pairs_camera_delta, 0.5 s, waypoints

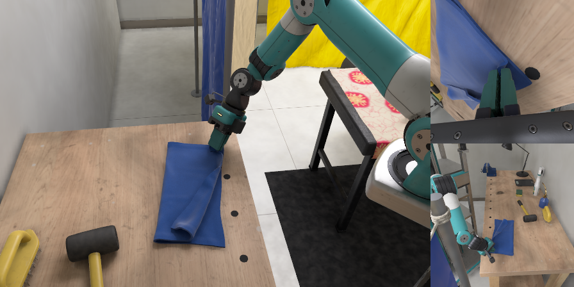R 3 1 1023, -42 87 26, 57 3 82, 3. Camera 944, 2 -73 -68

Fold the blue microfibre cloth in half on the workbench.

grip=-1
